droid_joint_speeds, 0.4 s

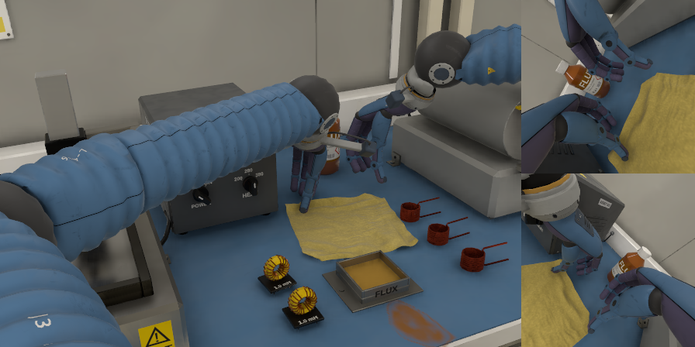R joints 109 42 -103 91 -101 49 -137, 885 -173 55, -4 13 -99, 97 26 0, 39, tips 15 15 144, 23 69 142, 6 69 142, -10 70 138. L joints 98 20 -91 82 59 -60 38, 906 -53 17, 11 12 -99, -86 50 -3, 40, tips 14 -14 144, 23 -69 142, 6 -69 142, -10 -70 137. Torso joints 227. Camera 144 291 463, 86 -29 -43, -35 -94 -5

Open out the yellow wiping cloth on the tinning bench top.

[0.00, 0.00, 0.00, 0.00, 0.00, 0.00, 0.00, 0.66, 0.000, 0.000, 0.000, 0.000, 0.000, 0.000, 0.000, 0.000, 0.000, 0.000, 0.000, 0.000, 0.01, -0.01, 0.00, -0.01, 0.05, -0.05, -0.04, 0.81, -0.005, -0.031, 0.000, 0.000, 0.024, 0.000, 0.000, 0.027, 0.000, 0.000, 0.026, 0.000, 0.000]
